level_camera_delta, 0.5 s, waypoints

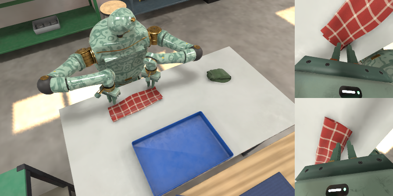R -250 909 611, -5 100 -8, -90 0 44, 20. L -10 911 731, -3 100 -9, -90 1 44, 20. Base. Camera 992, -3 82 57, 100 4 0

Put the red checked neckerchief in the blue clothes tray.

R516510477489425501500 L507510472488425502500
